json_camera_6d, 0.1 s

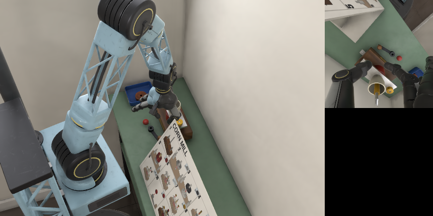R 4 39 1706, 1 63 78, -87 -38 32, 32, tips 0 -31 175, 30 123 159, 0 24 177, -30 122 159. Camera 1482, -1 -64 -77
{"arm": {"position": [0.004, 0.039, 1.706], "rotation": [-0.496, 0.678, -0.542, -0.868, -0.382, 0.317], "gripper": 0.032, "thumb": [0.000, -0.031, 0.175], "index": [0.030, 0.123, 0.159], "middle": [0.000, 0.024, 0.177], "ring": [-0.030, 0.122, 0.159]}}

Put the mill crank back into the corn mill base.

{"arm": {"position": [-0.002, 0.059, 1.715], "rotation": [-0.633, 0.606, -0.482, -0.774, -0.484, 0.407], "gripper": 0.037, "thumb": [0.000, -0.031, 0.176], "index": [0.030, 0.125, 0.157], "middle": [0.000, 0.029, 0.178], "ring": [-0.030, 0.124, 0.157]}}
